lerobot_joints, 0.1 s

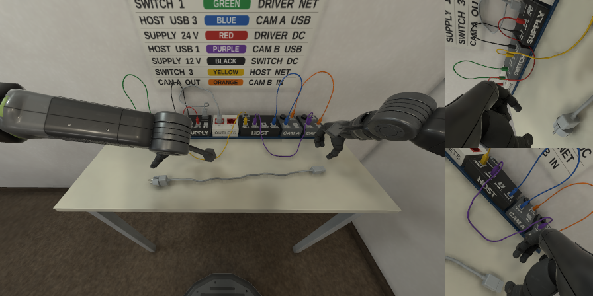R joints 126 71 -110 115 69 -66 41, 515 -343 113, 2 -14 -99, 100 9 1, 39, tips 15 19 124, 24 73 125, 6 73 125, -10 40 66, -21 39 60. L joints 126 32 -111 121 67 -104 76, 469 205 123, -6 59 -81, -100 -9 1, 26, tips 15 -19 124, 15 -75 126, 6 -44 74, -10 -40 66, -22 -40 59. Torso joints 181. Base. Head 0 35. Camera 164 -1 465, 71 0 -70, 0 -100 0
{"right_j1.pos": 125.9, "right_j2.pos": 71.4, "right_j3.pos": -110.2, "right_j4.pos": 115.0, "right_j5.pos": 69.5, "right_j6.pos": -66.3, "right_j7.pos": 40.8, "right_grip.pos": 40, "right_thumb_x.pos": 15.1, "right_thumb_y.pos": 19.2, "right_thumb_z.pos": 123.8, "right_index_x.pos": 23.5, "right_index_y.pos": 72.9, "right_index_z.pos": 125.1, "right_middle_x.pos": 6.4, "right_middle_y.pos": 73.1, "right_middle_z.pos": 124.8, "right_ring_x.pos": -9.8, "right_ring_y.pos": 40.1, "right_ring_z.pos": 65.6, "right_little_x.pos": -21.0, "right_little_y.pos": 39.2, "right_little_z.pos": 59.6, "left_j1.pos": 125.9, "left_j2.pos": 32.0, "left_j3.pos": -111.3, "left_j4.pos": 121.4, "left_j5.pos": 66.9, "left_j6.pos": -104.0, "left_j7.pos": 76.5, "left_grip.pos": 27, "left_thumb_x.pos": 15.1, "left_thumb_y.pos": -18.7, "left_thumb_z.pos": 124.2, "left_index_x.pos": 15.2, "left_index_y.pos": -74.9, "left_index_z.pos": 125.6, "left_middle_x.pos": 6.3, "left_middle_y.pos": -43.8, "left_middle_z.pos": 73.9, "left_ring_x.pos": -9.6, "left_ring_y.pos": -40.5, "left_ring_z.pos": 65.7, "left_little_x.pos": -21.7, "left_little_y.pos": -39.6, "left_little_z.pos": 58.9, "t1.pos": 180.8, "forward.pos": 0.0, "left.pos": 0.0, "turn_left.pos": 0.0, "pan.pos": 0.1, "tilt.pos": 35.0}

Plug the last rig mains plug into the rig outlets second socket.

{"right_j1.pos": 124.3, "right_j2.pos": 73.2, "right_j3.pos": -112.3, "right_j4.pos": 115.8, "right_j5.pos": 64.8, "right_j6.pos": -65.4, "right_j7.pos": 38.2, "right_grip.pos": 42, "right_thumb_x.pos": 15.0, "right_thumb_y.pos": 19.7, "right_thumb_z.pos": 123.4, "right_index_x.pos": 23.5, "right_index_y.pos": 74.6, "right_index_z.pos": 125.0, "right_middle_x.pos": 6.4, "right_middle_y.pos": 75.2, "right_middle_z.pos": 125.2, "right_ring_x.pos": -9.8, "right_ring_y.pos": 40.1, "right_ring_z.pos": 65.4, "right_little_x.pos": -21.4, "right_little_y.pos": 39.3, "right_little_z.pos": 59.8, "left_j1.pos": 127.1, "left_j2.pos": 22.3, "left_j3.pos": -119.6, "left_j4.pos": 120.4, "left_j5.pos": 68.3, "left_j6.pos": -105.8, "left_j7.pos": 81.1, "left_grip.pos": 27, "left_thumb_x.pos": 15.2, "left_thumb_y.pos": -17.9, "left_thumb_z.pos": 124.2, "left_index_x.pos": 15.1, "left_index_y.pos": -75.0, "left_index_z.pos": 125.6, "left_middle_x.pos": 6.1, "left_middle_y.pos": -43.9, "left_middle_z.pos": 73.9, "left_ring_x.pos": -9.6, "left_ring_y.pos": -40.5, "left_ring_z.pos": 65.7, "left_little_x.pos": -21.6, "left_little_y.pos": -39.6, "left_little_z.pos": 59.0, "t1.pos": 182.1, "forward.pos": 0.0, "left.pos": 0.0, "turn_left.pos": 0.0, "pan.pos": 0.1, "tilt.pos": 35.0}
